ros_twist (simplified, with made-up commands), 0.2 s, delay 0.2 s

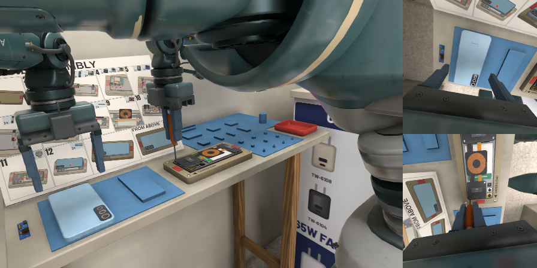R 388 111 84, 0 -1 -100, -99 -15 0, 15. L 362 341 74, 0 0 -100, 1 -100 0, 92. Base. Camera -116 395 271, 77 -56 -31, -60 -80 -6

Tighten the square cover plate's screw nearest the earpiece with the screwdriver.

right_twist: {linear: {x: -0.001, y: 0.000, z: 0.005}, angular: {x: 0.00, y: 0.00, z: -0.39}}
right_gripper: {position: 0.000}
left_twist: {linear: {x: 0.000, y: 0.000, z: 0.000}, angular: {x: 0.00, y: 0.00, z: 0.00}}
left_gripper: {position: 0.092}
cmd_vel: {linear: {x: 0.000, y: 0.000}, angular: {z: 0.00}}
